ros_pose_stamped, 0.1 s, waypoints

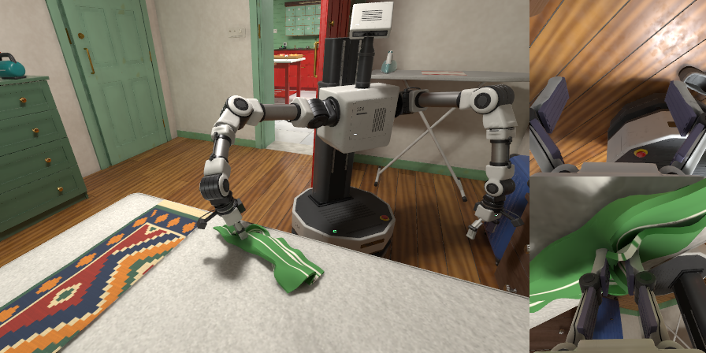R 379 -671 548, -12 34 -93, -99 -8 10, 15. L 563 248 407, 0 0 -100, 0 -100 0, 96. Camera 1101 -828 1122, -85 29 -45, 33 94 -3
right_pose: {position: {x: 0.3785, y: -0.6710, z: 0.5481}, orientation: {x: -0.718, y: 0.672, z: 0.164, w: 0.083}}
right_gripper: {position: 0.0152}
left_pose: {position: {x: 0.5632, y: 0.2483, z: 0.4071}, orientation: {x: -1.000, y: 0.000, z: 0.000, w: 0.001}}
left_gripper: {position: 0.0960}

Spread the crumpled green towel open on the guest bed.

right_pose: {position: {x: 0.3721, y: -0.6640, z: 0.5744}, orientation: {x: -0.720, y: 0.669, z: 0.186, w: -0.003}}
right_gripper: {position: 0.0077}
left_pose: {position: {x: 0.5628, y: 0.2477, z: 0.4070}, orientation: {x: -1.000, y: 0.000, z: 0.000, w: 0.001}}
